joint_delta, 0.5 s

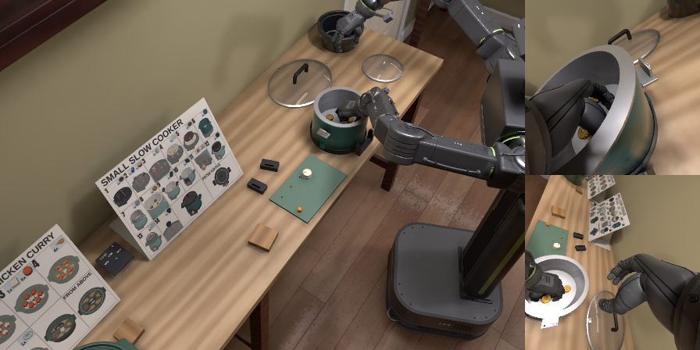R joints 114 52 -92 94 97 -70 16, 563 -199 320, -1 0 -100, 87 49 0, 35, tips 13 15 104, 20 63 105, 5 63 105, -8 34 55, -18 33 50. L joints 98 3 -115 90 60 -46 88, 514 -137 66, -9 -17 -98, -93 36 2, 33, tips 13 -16 104, 20 -63 105, 5 -62 105, -8 -34 56, -17 -33 50. Torso joints 735. Base. Camera 568 1144 1399, 12 -59 -80, -98 -19 0

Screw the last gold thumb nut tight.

R500500500500500500500501t500500500m500500500r500500500l500500500 L499499499499498499502481t500488500i500511500m500511500r500500500l500500500 B500500500
